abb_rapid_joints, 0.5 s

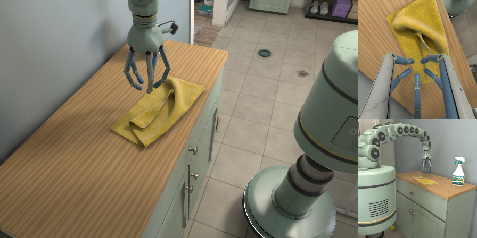R joints 66 24 6 6 -3 27 -79, 198 -623 1004, 3 -8 -100, 100 3 3, 36, tips 0 -24 191, 23 -7 191, 14 20 192, -14 19 191, -22 -7 191. Torso joints 234. Camera 703 -298 1484, -62 -27 -74, -38 93 -3
MoveAbsJ [66.4,23.7,6.0,5.8,-3.1,26.8,-79.3], vmax, fine, tool0;
g_MoveTo 35.8;
Set_thumb [0.0,-23.8,191.3];
Set_index [22.8,-7.4,191.2];
Set_middle [14.4,19.8,191.9];
Set_ring [-14.2,19.5,191.2];
Set_little [-22.3,-7.3,191.3];
Set_torso [233.6];

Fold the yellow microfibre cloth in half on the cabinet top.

MoveAbsJ [61.6,25.5,3.6,3.4,-1.2,27.0,-73.2], vmax, fine, tool0;
g_MoveTo 36.1;
Set_thumb [0.0,-23.6,191.8];
Set_index [23.4,-7.4,191.4];
Set_middle [14.3,19.6,191.3];
Set_ring [-14.6,19.3,191.1];
Set_little [-22.4,-7.4,191.3];
